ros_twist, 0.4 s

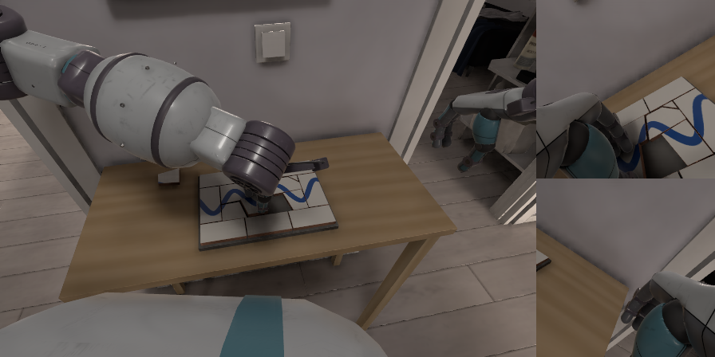R 614 -575 147, 1 0 -100, 98 21 1, 56, tips 21 20 153, 30 96 155, 6 96 155. L 557 -164 48, 0 0 -100, -95 -32 0, 31, tips 21 -33 153, 30 -82 154, 6 -86 154. Camera 153 -208 525, 70 4 -71, 4 -100 -1

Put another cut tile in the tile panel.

right_twist: {linear: {x: 0.000, y: 0.000, z: 0.000}, angular: {x: 0.00, y: 0.00, z: 0.00}}
right_gripper: {position: 0.056}
right_thumb: {thumb_x: 0.000, thumb_y: 0.000, thumb_z: 0.000}
right_index: {index_x: 0.000, index_y: 0.000, index_z: 0.000}
right_middle: {middle_x: 0.000, middle_y: 0.000, middle_z: 0.000}
left_twist: {linear: {x: -0.002, y: 0.003, z: -0.009}, angular: {x: 0.00, y: 0.00, z: 0.00}}
left_gripper: {position: 0.016}
left_thumb: {thumb_x: -0.001, thumb_y: 0.005, thumb_z: 0.000}
left_index: {index_x: 0.000, index_y: -0.006, index_z: 0.001}
left_middle: {middle_x: 0.000, middle_y: -0.005, middle_z: 0.000}
